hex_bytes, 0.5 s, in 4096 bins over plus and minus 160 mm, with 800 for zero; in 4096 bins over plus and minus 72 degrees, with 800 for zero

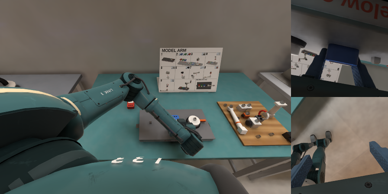R 462 233 -44, 0 100 0, 86 0 -51, 110. L 159 519 335, -1 57 82, -100 0 -2, 46. Base. Head 31 45. Camera 553, 0 71 71, 100 0 0

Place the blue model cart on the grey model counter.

80080080080080080000078D7FE7A980080080072C800800800800800
